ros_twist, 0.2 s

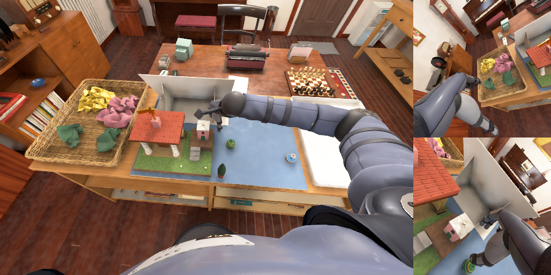R 542 -139 180, 0 -3 -100, 99 10 0, 67, tips 15 6 125, 24 88 126, 6 88 125, -10 40 66, -21 39 60. L 398 463 464, 0 0 -100, -100 0 0, 96, tips 15 12 123, 21 -106 124, 4 -106 125, -13 -107 122, -28 -104 102. Base. Head -11 56. Camera 120 -14 713, 55 -11 -83, -20 -98 0

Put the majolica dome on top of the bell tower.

right_twist: {linear: {x: -0.029, y: -0.077, z: -0.001}, angular: {x: 0.02, y: 0.00, z: 0.61}}
right_gripper: {position: 0.068}
right_thumb: {thumb_x: 0.000, thumb_y: 0.000, thumb_z: 0.000}
right_index: {index_x: 0.000, index_y: 0.000, index_z: 0.000}
right_middle: {middle_x: 0.000, middle_y: 0.000, middle_z: 0.000}
right_ring: {ring_x: 0.000, ring_y: 0.000, ring_z: 0.000}
right_little: {little_x: 0.000, little_y: 0.000, little_z: 0.000}
left_twist: {linear: {x: 0.000, y: 0.000, z: 0.000}, angular: {x: 0.00, y: 0.00, z: 0.00}}
left_gripper: {position: 0.096}
left_thumb: {thumb_x: 0.000, thumb_y: 0.000, thumb_z: 0.000}
left_index: {index_x: 0.000, index_y: 0.000, index_z: 0.000}
left_middle: {middle_x: 0.000, middle_y: 0.000, middle_z: 0.000}
left_ring: {ring_x: 0.000, ring_y: 0.000, ring_z: 0.000}
left_little: {little_x: 0.000, little_y: 0.000, little_z: 0.000}
cmd_vel: {linear: {x: 0.000, y: 0.000}, angular: {z: 0.00}}
head: {pan: 0.00, tilt: 0.00}
